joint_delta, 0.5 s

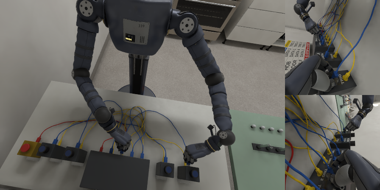R joints 35 13 -46 85 41 -50 -63, 611 21 92, 63 1 -77, 0 100 1, 3, tips 16 35 124, 16 60 125, 7 45 63, -10 43 56, -22 42 51. L joints 29 46 -21 69 93 -62 -115, 615 370 94, 60 -1 -80, 0 100 -1, 2, tips 16 -36 124, 15 -61 126, 7 -45 63, -10 -43 56, -22 -41 51. Torso joints 816. Base. Camera 698 86 850, -49 -1 -87, -14 99 7

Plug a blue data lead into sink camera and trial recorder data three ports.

R511499500481520505481497t504537481i508463479m500500500r500499500l500500500 L519490496470500489482498t504463481i508537480m500500500r500500500l500500501 B500500500
